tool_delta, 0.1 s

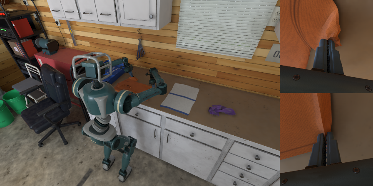R 99 960 1282, 3 100 8, 48 -8 87, 4. L -136 934 1476, 30 95 -9, 45 -7 89, 2. Base. Camera 984, -3 63 78, 100 5 0

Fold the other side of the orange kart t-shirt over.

R500497493495500500496 L493486481496500501498 B500500500
